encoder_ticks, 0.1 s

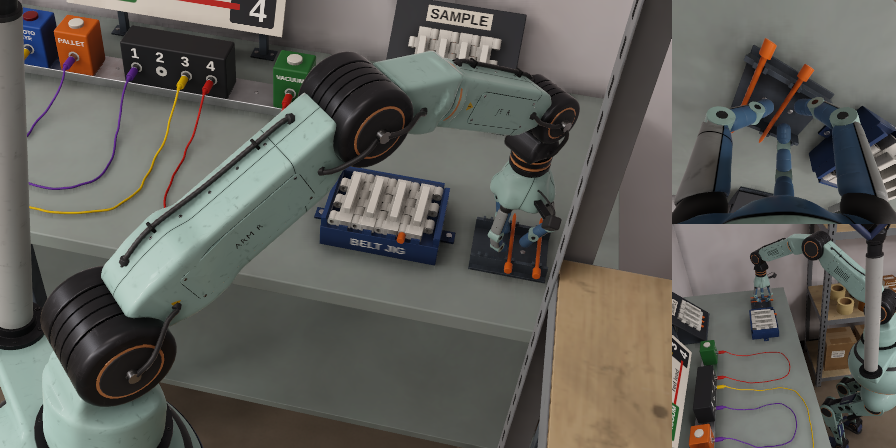R joints -3 44 64 0 62 -133, 613 36 44, 0 0 -100, -72 69 0, 28, tips 0 -22 146, 19 11 147, -19 11 146. Torso joints 237. Base. Camera -173 -670 1054, 39 60 -70, 86 -51 4
2012,2548,2779,2044,2756,534,28,0,-22,146,19,11,147,-19,11,146,237,0,0,2048

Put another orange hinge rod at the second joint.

2012,2557,2784,2044,2742,534,29,0,-22,146,19,11,147,-20,11,147,237,0,0,2048
